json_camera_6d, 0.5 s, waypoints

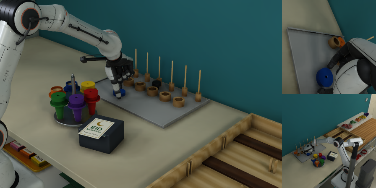R -94 -18 1729, 17 88 44, 2 -45 89, 39, tips 21 25 177, 21 109 178, 9 62 106, -14 57 94, -31 56 85. Base. Camera 779, 0 -90 -44
{"arm": {"position": [-0.094, -0.018, 1.729], "rotation": [-0.986, 0.143, 0.091, 0.018, -0.446, 0.895], "gripper": 0.039, "thumb": [0.021, 0.025, 0.177], "index": [0.021, 0.109, 0.178], "middle": [0.009, 0.062, 0.106], "ring": [-0.014, 0.057, 0.094], "little": [-0.031, 0.056, 0.085]}, "base": [0.000, 0.000, 0.000]}

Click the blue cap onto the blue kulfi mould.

{"arm": {"position": [-0.094, -0.016, 1.730], "rotation": [-0.986, 0.144, 0.090, 0.016, -0.449, 0.893], "gripper": 0.013, "thumb": [0.022, 0.049, 0.173], "index": [0.024, 0.086, 0.175], "middle": [0.009, 0.061, 0.101], "ring": [-0.014, 0.057, 0.090], "little": [-0.030, 0.056, 0.081]}, "base": [0.000, 0.000, 0.000]}
